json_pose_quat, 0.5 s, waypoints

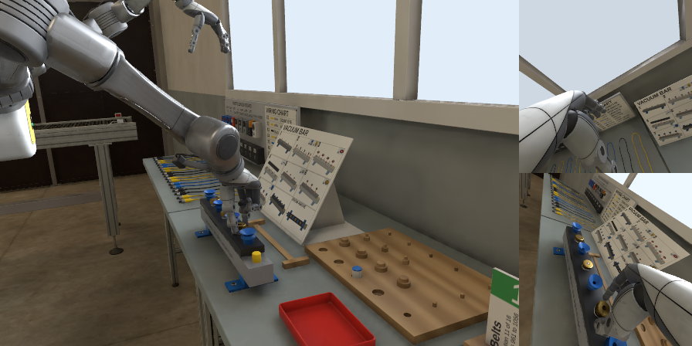R 475 -525 97, 0 0 -100, 84 55 0, 22, tips 14 24 134, 17 77 136, 7 48 78, -11 45 70. L 674 -30 506, 0 0 -100, -100 0 0, 104, tips 9 10 133, 25 -112 135, 6 -113 135, -11 -113 131. Camera 85 -1242 415, 51 82 -24, 84 -54 -5
{"right": {"position": [0.475, -0.525, 0.097], "rotation": [0.000, 0.476, 0.879, -0.001], "gripper": 0.022, "thumb": [0.014, 0.024, 0.134], "index": [0.017, 0.077, 0.136], "middle": [0.007, 0.048, 0.078], "ring": [-0.011, 0.045, 0.070]}, "left": {"position": [0.674, -0.030, 0.506], "rotation": [0.000, 0.707, -0.707, -0.002], "gripper": 0.104, "thumb": [0.009, 0.010, 0.133], "index": [0.025, -0.112, 0.135], "middle": [0.006, -0.113, 0.135], "ring": [-0.011, -0.113, 0.131]}}

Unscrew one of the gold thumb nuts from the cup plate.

{"right": {"position": [0.476, -0.524, 0.096], "rotation": [0.001, 0.691, 0.723, -0.002], "thumb": [0.015, 0.024, 0.134], "middle": [0.007, 0.048, 0.080], "ring": [-0.011, 0.044, 0.071]}, "left": {"position": [0.674, -0.029, 0.506]}}
